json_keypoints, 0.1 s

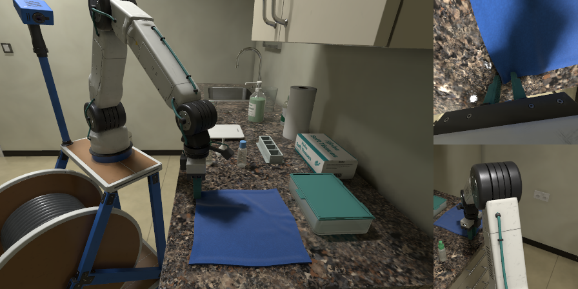R 227 -602 15, 0 0 -100, -73 -68 0, 23. Camera -141 -991 415, 68 59 -43, 67 -75 2
{"arm": {"points": [226.6, -601.6, 135.0, 242.2, -587.2, 15.0, 211.0, -616.3, 15.0]}}

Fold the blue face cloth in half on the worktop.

{"arm": {"points": [226.1, -603.2, 133.9, 240.6, -589.6, 13.9, 211.6, -616.7, 13.8]}}
